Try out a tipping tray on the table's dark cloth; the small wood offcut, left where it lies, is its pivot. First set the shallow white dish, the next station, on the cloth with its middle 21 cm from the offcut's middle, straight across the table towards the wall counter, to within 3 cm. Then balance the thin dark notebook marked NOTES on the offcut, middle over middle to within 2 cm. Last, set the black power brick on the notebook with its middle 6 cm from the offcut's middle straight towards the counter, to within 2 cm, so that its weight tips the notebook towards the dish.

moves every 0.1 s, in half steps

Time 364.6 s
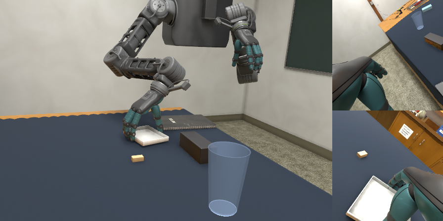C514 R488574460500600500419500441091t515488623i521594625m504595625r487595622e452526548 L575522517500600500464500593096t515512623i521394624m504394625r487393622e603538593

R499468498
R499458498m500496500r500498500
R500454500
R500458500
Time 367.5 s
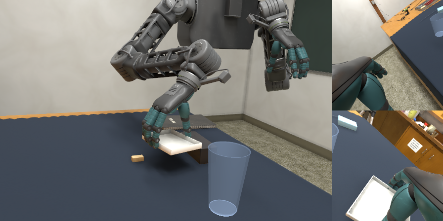C514 R506560412500600500420500441091t515488623i521594625m504595625r488595622e469524497 L594522469500600500464500593096t515512623i521394624m504394625r487393622e621538546

R484500497500502500500
R465502492500504500500
R443504489500506500500
R427504487500508500500
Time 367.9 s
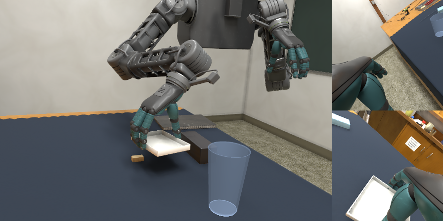C514 R497561410500600500417500444091t515488623i521594625m504595625r488595622e466523499 L594522469500600500464500593096t515512623i521394624m504394625r487393622e621538546

R413506485500510500500
R406506482500510500500
R403506481500510500500t501517504i499488501r500498500e466478511
R403506481500510500500e469476507
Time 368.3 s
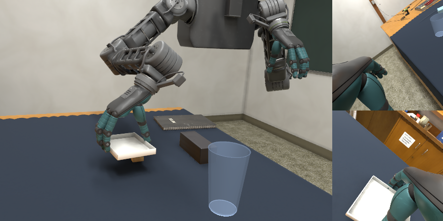C514 R477563406500600501413500450091t515488623i521594625m504595625r488595622e459519501 L594522469500600500464500593096t515512623i521394624m504394625r487393622e621538546

R404506482498510501500
R404506482498510501500
R402506483500512500500
R404506482500512500500
